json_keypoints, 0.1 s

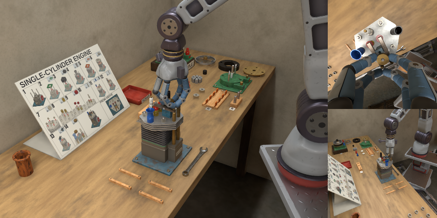R 678 -160 233, 1 0 -100, -88 -48 0, 23, tips 20 -18 146, 18 21 147, -18 7 142, -18 -7 142. Base. Camera 755 752 761, -5 -85 -52, -100 6 0
{"arm": {"points": [677.7, -159.7, 353.1, 697.6, -149.5, 233.2, 659.4, -170.2, 233.0], "thumb": [20.4, -18.1, 145.7], "index": [18.4, 21.3, 146.8], "middle": [-18.4, 7.2, 141.8], "ring": [-18.4, -6.9, 141.7]}, "base": [0.0, 0.0, 0.000]}

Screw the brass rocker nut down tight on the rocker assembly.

{"arm": {"points": [676.4, -157.7, 353.2, 696.8, -146.9, 233.3, 657.4, -168.2, 233.0], "thumb": [19.4, -21.6, 145.7], "index": [18.4, 23.3, 145.8], "middle": [-18.4, 13.2, 142.8], "ring": [-18.4, -12.9, 142.7]}}
